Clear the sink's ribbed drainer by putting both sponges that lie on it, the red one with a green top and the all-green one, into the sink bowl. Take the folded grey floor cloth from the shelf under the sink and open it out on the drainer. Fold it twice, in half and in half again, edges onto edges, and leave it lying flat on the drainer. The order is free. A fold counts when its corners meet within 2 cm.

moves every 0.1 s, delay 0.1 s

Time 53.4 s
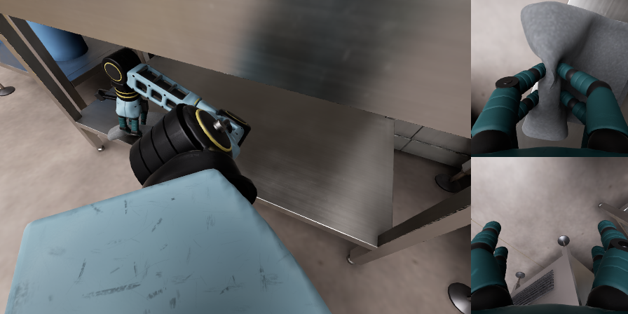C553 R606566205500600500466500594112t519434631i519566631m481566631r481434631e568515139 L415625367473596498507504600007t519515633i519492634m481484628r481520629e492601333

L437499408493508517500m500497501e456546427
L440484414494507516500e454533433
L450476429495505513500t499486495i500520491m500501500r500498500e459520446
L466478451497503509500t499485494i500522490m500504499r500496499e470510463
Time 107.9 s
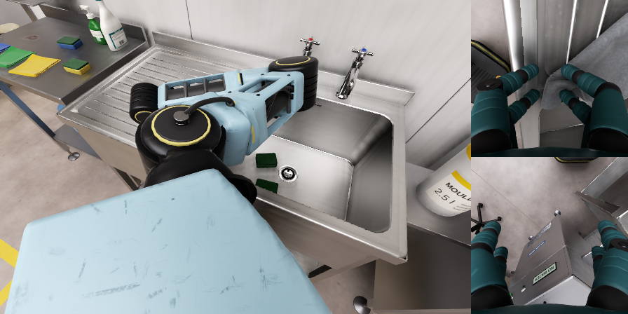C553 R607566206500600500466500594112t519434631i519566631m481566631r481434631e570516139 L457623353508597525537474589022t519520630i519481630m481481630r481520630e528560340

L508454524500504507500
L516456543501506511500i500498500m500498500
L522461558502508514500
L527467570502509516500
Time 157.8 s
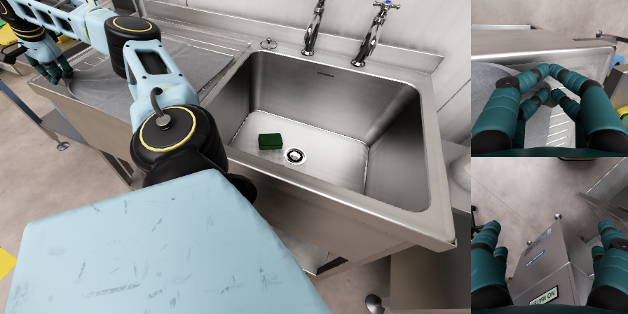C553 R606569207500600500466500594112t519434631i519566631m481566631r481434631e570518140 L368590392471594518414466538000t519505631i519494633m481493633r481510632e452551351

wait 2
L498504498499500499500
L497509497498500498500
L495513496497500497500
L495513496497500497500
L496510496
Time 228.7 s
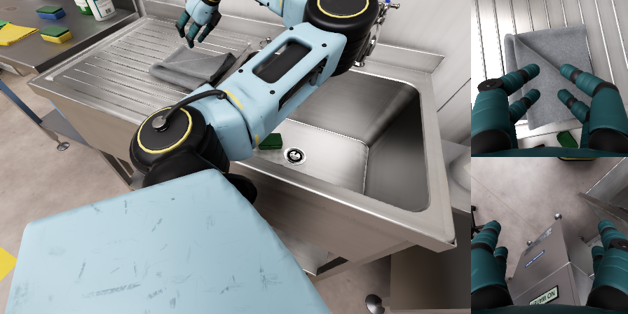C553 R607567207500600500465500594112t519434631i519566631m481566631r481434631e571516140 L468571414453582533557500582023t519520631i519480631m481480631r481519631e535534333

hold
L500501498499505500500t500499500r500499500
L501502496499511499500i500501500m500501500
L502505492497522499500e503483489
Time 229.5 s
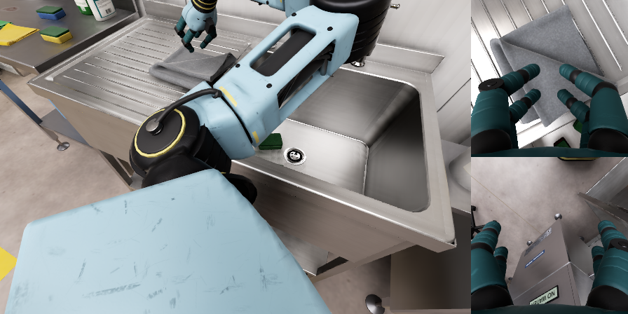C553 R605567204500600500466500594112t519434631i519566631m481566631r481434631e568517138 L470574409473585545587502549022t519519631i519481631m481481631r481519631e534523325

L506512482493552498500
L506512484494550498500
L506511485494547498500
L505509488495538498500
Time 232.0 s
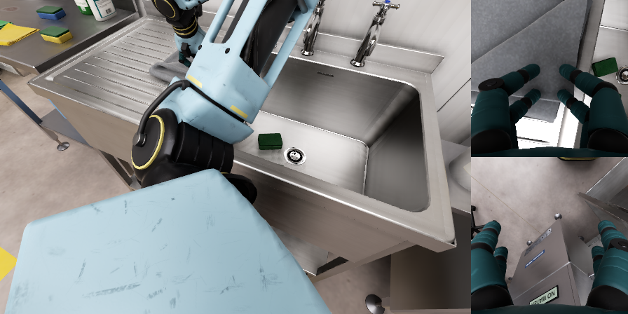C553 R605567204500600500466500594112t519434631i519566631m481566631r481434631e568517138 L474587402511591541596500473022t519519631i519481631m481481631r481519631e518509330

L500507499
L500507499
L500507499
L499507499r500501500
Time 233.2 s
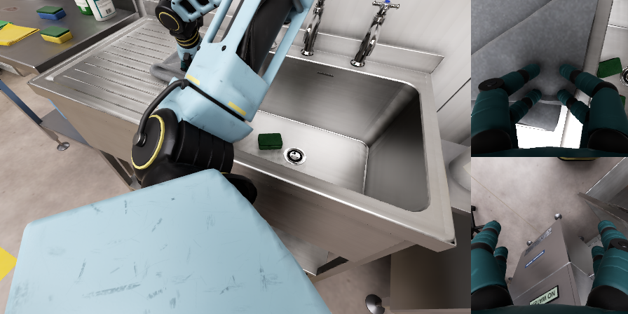C553 R605567205500600500466500594112t519434631i519566631m481566631r481434631e568517138 L474592402511590541596500474022t519519631i519481631m481482630r481518631e517510332

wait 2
Lr500502501
Lm500498501
L500499500
Lt500495500i500505500m500504500r500496500
Lm500505500r500495500
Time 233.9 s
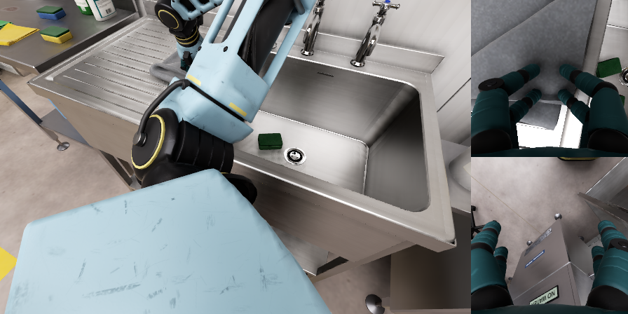C553 R605567205500600500466500594112t519434631i519566631m481566631r481434631e568517138 L474591402511590541596500474020t519518631i519482631m481482631r481519631e518510331

L499499499t500494500i500505500m500505500r500495500
Lt500494500i500505500m500505500r500494500
Lt500494500i500505500m500506500r500494500
Lt500494500i500505500m500506500r500494500
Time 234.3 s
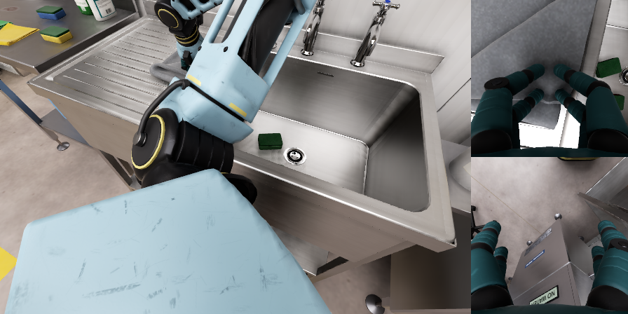C553 R605567204500600500466500594112t519434631i519566631m481566631r481434631e568517138 L474591402511590541596500474006t519510631i519488631m481486632r481514632e518510331

Lt500494500i500505500m500507499r500493499
Lt500494500i500505500m500508499r500492499
L499498500t500494500i500505500m500508499r500492499
L499491500i500506500m500508499r500492499
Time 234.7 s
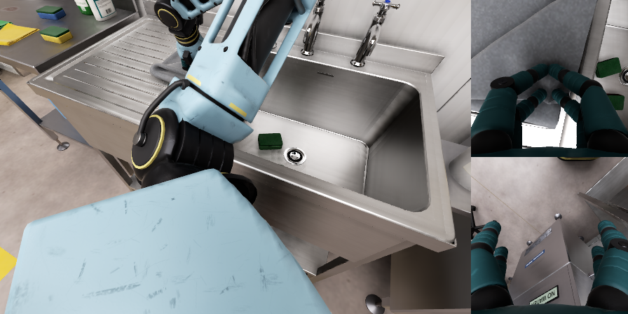C553 R605567204500600500466500594112t519434631i519566631m481566631r481434631e568517138 L474591402511590541596500474000t519505632i519491632m481490632r481510632e518510331

L499483500i500507499m500508499r500492499
L500476499i500509498m500503498r500496498
L500475499499500500500t500491496i500512495m500512495r500488495
L500481499t500486493i500519490m500520490r500480490
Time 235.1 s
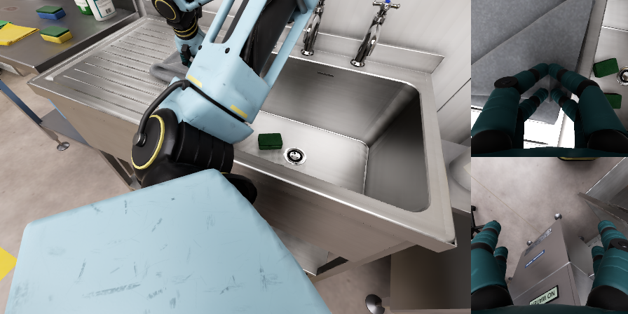C553 R605567204500600500466500594112t519434631i519566631m481566631r481434631e568517138 L474585402511591541596500474000t519504633i519493633m481491633r481509633e518508329

Lt500483491i500523487m500525487r500475487
Li500523487
Li500523487
Lr500476487
L499499499
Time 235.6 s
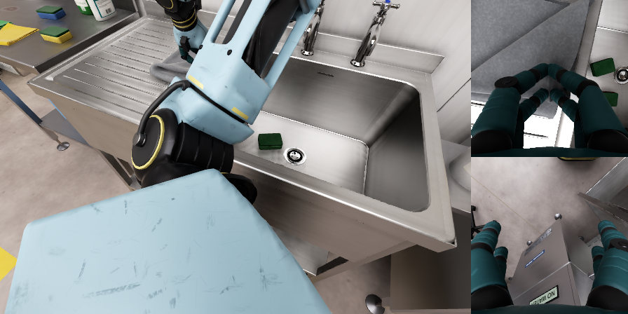C553 R605567204500600500466500594112t519434631i519566631m481566631r481434631e568517138 L474583402511591540596500474000t519503632i519493633m481492633r481508633e519508328

hold
L498495501
L496489505501499500500
L492479512
L488470519502497499500
L483466528502496499500
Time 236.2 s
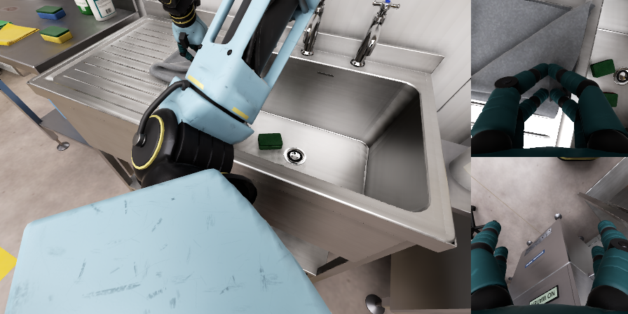C553 R605567204500600500466500594112t519434631i519566631m481566631r481434631e568517138 L473579404511591541597500474000t519503632i519493633m481492633r481508633e517508329

L478466536503495499500
L474472544504494500500
L471480548504493500500
L471493547505493500500
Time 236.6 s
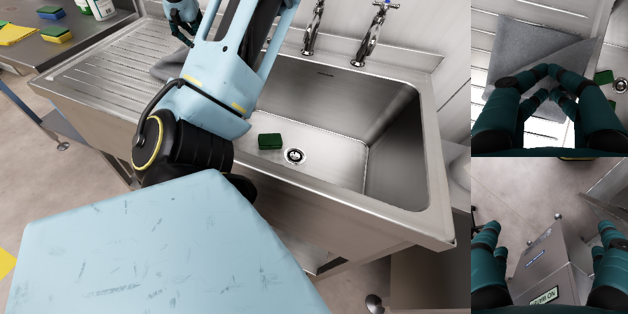C553 R605567204500600500466500594112t519434631i519566631m481566631r481434631e568517138 L466569416509590543598500480000t519503632i519493633m481492633r481508633e510510336

L472506544505493500500
L475517539505493499500
L477525535505493499500
L478529532505494499500
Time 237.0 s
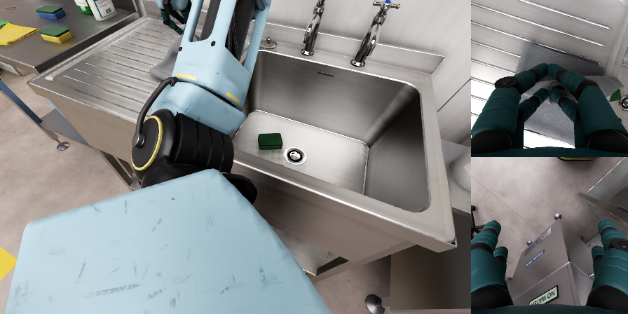C553 R606569207500600500466500594112t519434631i519566631m481566631r481434631e569518140 L457572432506588547599500488000t519503632i519493633m481492633r481508633e500518347

L479530529505494500500
L483525523
L487519517503496500500
hold
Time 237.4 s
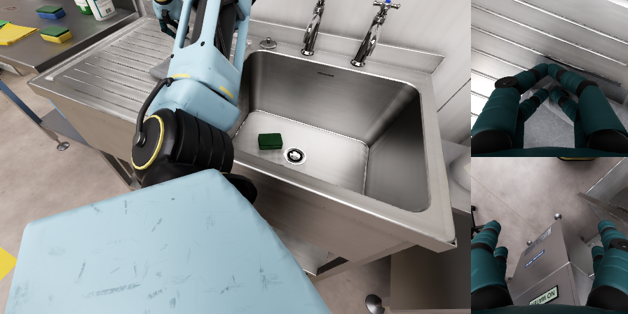C553 R606569207500600500466500594112t519434631i519566631m481566631r481434631e569518140 L451581441504586550600500493000t519503632i519493633m481492633r481508633e493524352

L496505504
hold
L499500499501500500500
hold
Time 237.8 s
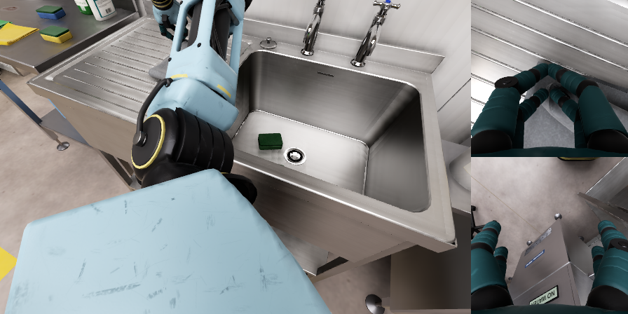C553 R606569207500600500466500594112t519434631i519566631m481566631r481434631e569518140 L450583443503586551600500495000t519503632i519493633m481492633r481508633e492526353

hold
hold
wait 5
L500498499500496499500
L500496499499491497500
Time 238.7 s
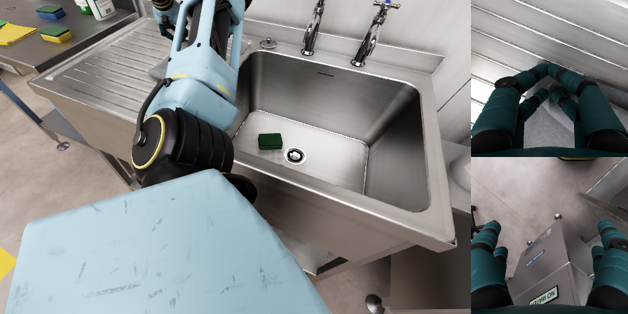C553 R606569207500600500466500594112t519434631i519566631m481566631r481434631e569518140 L450584443503585552600500495000t519503632i519493633m481492633r481508633e492526353

L501494500498482493500
L501492500496474490500
L501490501495467487500
L501489501495463486500
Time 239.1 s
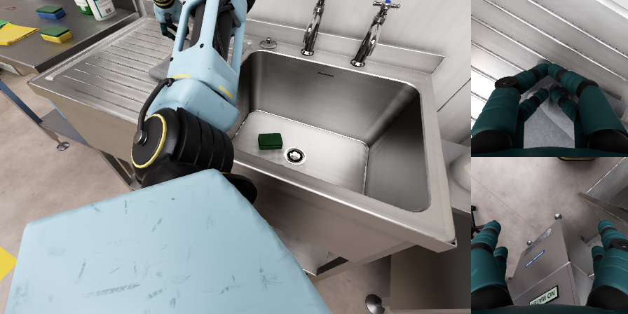C553 R606569207500600500466500594112t519434631i519566631m481566631r481434631e569518140 L450582443499587550599493514000t519503632i519493633m481492633r481508633e494527353

L501489501495460485500
L501490501495460484500
L500492501495459484500
L500495501495459484500
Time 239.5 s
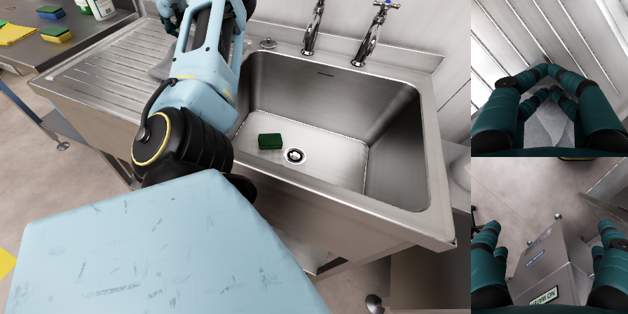C553 R606569207500600500466500594112t519434631i519566631m481566631r481434631e569518140 L451579444494590543582480554000t519503632i519493633m481492633r481508633e492530354

L499501502496459484500
L498508503498461485500
L496518503501464486500
L495524503503469488500
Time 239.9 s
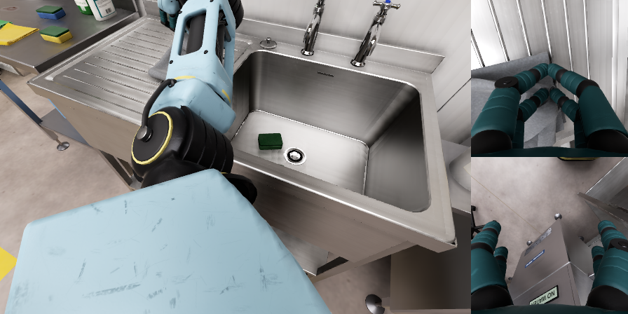C553 R606569207500600500466500594112t519434631i519566631m481566631r481434631e569518140 L451580445492593536547472584000t519503632i519493633m481492633r481508633e487534356

L496523502503476491500
L497517501502484494500
L498509501501491496500
L499504500501496498500
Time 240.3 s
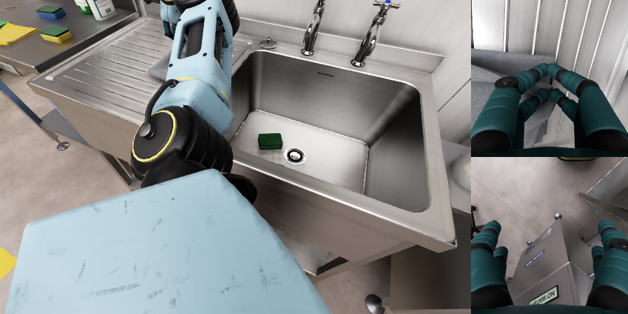C554 R606568204500600500466500594112t519434631i519566631m481566631r481434631e569517137 L450586442492593536522466592000t519503632i519493633m481492633r481508633e487537353

hold
hold
hold
hold
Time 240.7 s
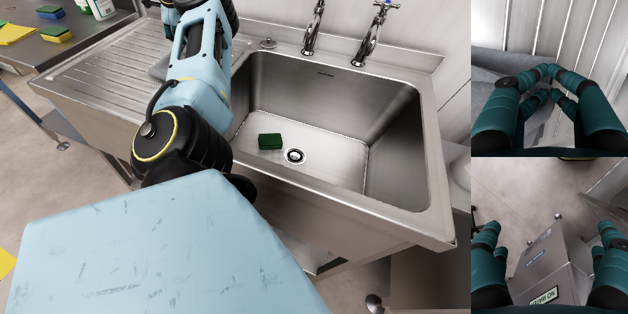C553 R606569207500600500466500594112t519434631i519566631m481566631r481434631e569518140 L450588446492593537519465592000t519503632i519493633m481492633r481508633e487538357

hold
hold
hold
hold
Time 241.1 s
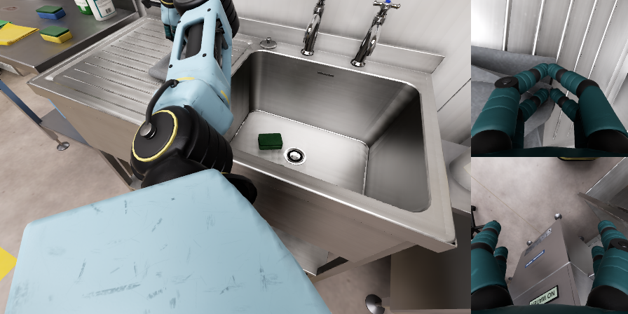C553 R606569207500600500466500594112t519434631i519566631m481566631r481434631e569518140 L450588446492593537519465592000t519503632i519493633m481492633r481508633e487538357

hold
hold
hold
L497501498
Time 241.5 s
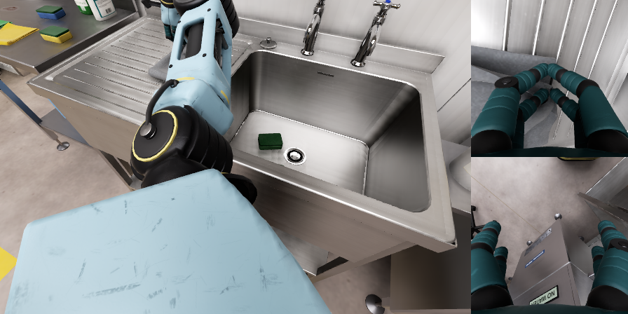C553 R606569207500600500466500594112t519434631i519566631m481566631r481434631e569518140 L450588446492593537519465592000t519503632i519493633m481492633r481508633e487538357

L495503498
L491507497499499499500
L489509497
L488509496
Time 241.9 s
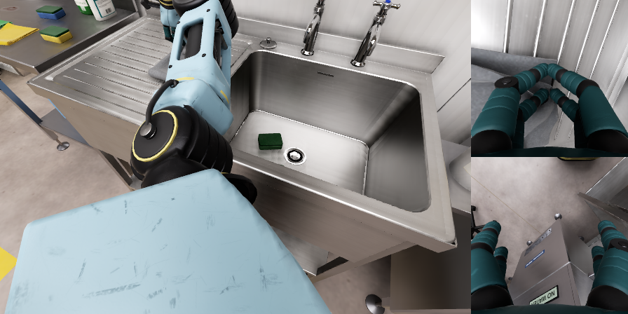C553 R606569207500600500466500594112t519434631i519566631m481566631r481434631e569518140 L448589446492593536519466592000t519503632i519493633m481492633r481508633e485538357

L490507497499500500500
L493504497
hold
hold
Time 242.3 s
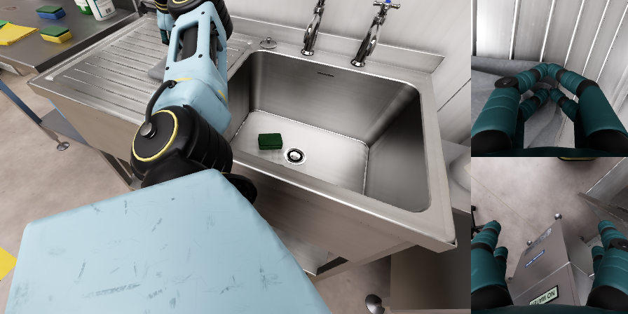C553 R606569207500600500466500594112t519434631i519566631m481566631r481434631e569518140 L445592445492593535518467593000t519503632i519493633m481492633r481508633e484539357

hold
Li500522487m500523487r500477487
Lt500493495i500513492m500514492r500486492
Lt500510498i500495497m500496497r500504497
Lt500520499i500483499m500484499r500516499
Lt500521500i500481500m500482499r500519499
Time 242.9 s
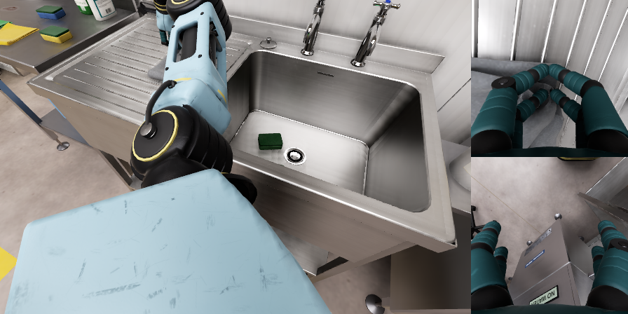C553 R606569207500600500466500594112t519434631i519566631m481566631r481434631e569518140 L445592445492593535518467593007t519512631i519489631m481488631r481512631e484540357

Lm500485500
Lt500506500m500493500r500507500
hold
L500498499t500499500i500502500m500501500r500499500
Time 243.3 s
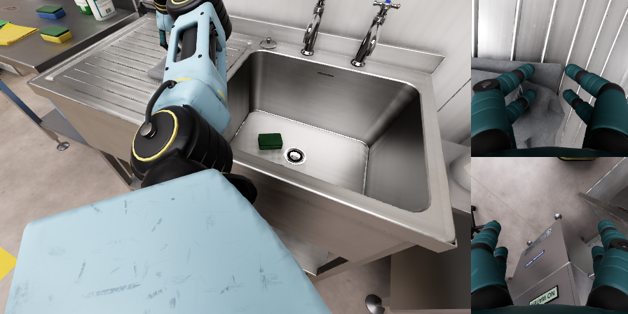C553 R606569207500600500466500594112t519434631i519566631m481566631r481434631e569518140 L445592445492593535518467593036t519526631i519474631m481475631r481527631e484540357

L500494499501501500500t500495499i500508498m500506499r500493499
L500488500502502501500t500499500i500501500m500501500r500499500
L503476499503503501500r500499500
L507466497504505504500r500502501
L516464490502506513500r500501500
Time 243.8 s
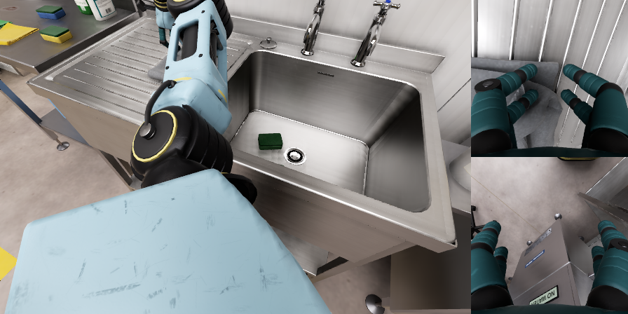C554 R606568204500600500466500594112t519434631i519566631m481566631r481434631e569517137 L446587442493593537521465591031t519524631i519477631m481477631r481524631e486536353

L526467481499507524500t500499500i500501500r500499500
L536473472496508533500t500496499i500507498m500506499r500494498
L543478466494508538500t500496500i500503500m500503500r500497500
L545483464493508539500t500496499i500507498m500507498r500493498
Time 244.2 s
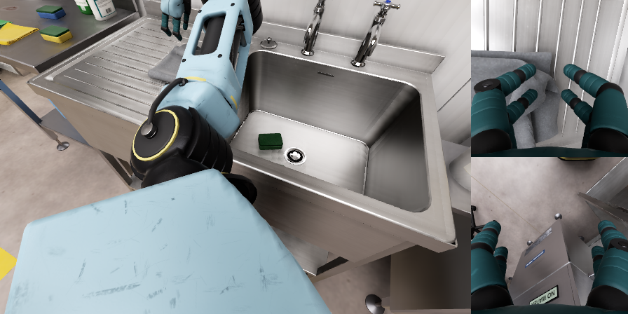C553 R606569207500600500466500594112t519434631i519566631m481566631r481434631e570518140 L453577440473588538536472589027t519522631i519479630m481478630r481522630e509534351

L542486465493507538500t500501501i500499501m500499501r500501501
L533490471494505531500t500500501m500499501r500501501
L524492478495503522500
L513495487497502513500
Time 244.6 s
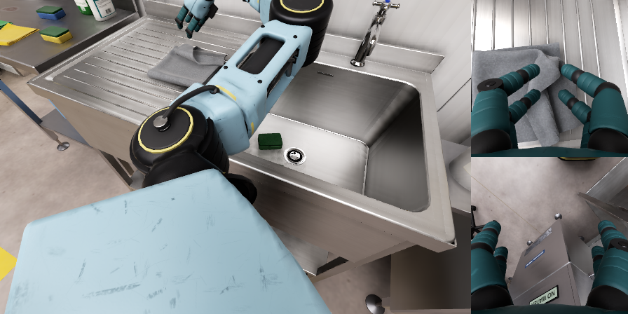C553 R607567207500600500465500594112t519434631i519566631m481566631r481434631e571516140 L466571430445575537549493587025t519521631i519480631m481479631r481521631e529540341

L506498493
L501500497499500503500
hold
L500499499
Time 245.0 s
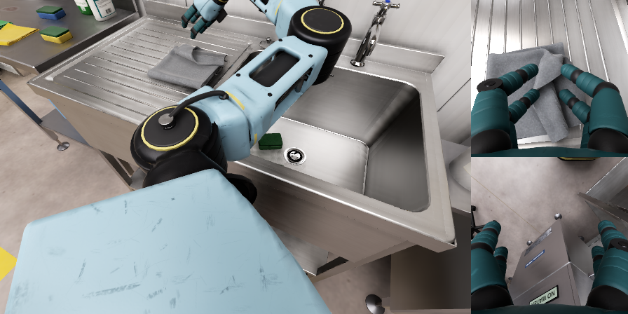C553 R605567204500600500466500594112t519434631i519566631m481566631r481434631e568517137 L468570426439571536551499586025t519521632i519479631m481479631r481521631e531543337

hold
hold
hold
L500502498500496499500t500496499i500504499m500504499r500496499
L500506496499491498500t500492498i500511497m500510497r500490497
